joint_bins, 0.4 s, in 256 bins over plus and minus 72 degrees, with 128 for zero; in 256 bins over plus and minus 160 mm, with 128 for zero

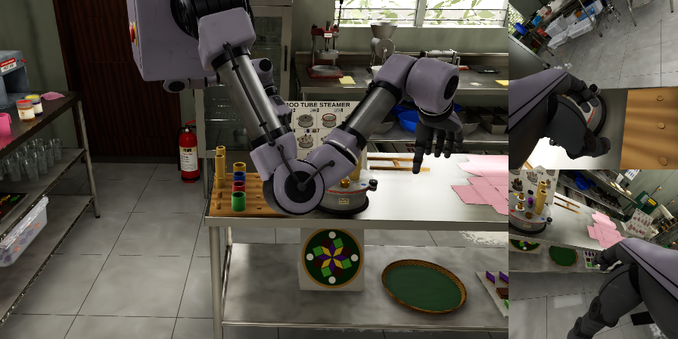R joints 11 30 122 48 -92 -11, 481 -310 414, 0 0 -100, 82 57 0, 96, tips 15 -12 123, 26 105 124, 5 106 125, -16 106 122, -40 102 103. L joints -2 39 99 73 -79 -67, 401 376 235, 1 0 -100, -33 94 0, 50, tips 15 -14 124, 23 -79 125, 5 -80 125, -11 -40 66, -27 -38 60. Torso joints 706. Base. Camera -158 -1032 806, 29 86 -43, 95 -32 0

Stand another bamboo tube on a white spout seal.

128 128 128 128 128 128 255 128 128 128 128 128 128 128 128 128 128 128 128 128 128 128 106 149 131 151 135 98 133 128 128 128 128 128 128 128 128 128 128 128 128 128 128 128 128 128 128 128
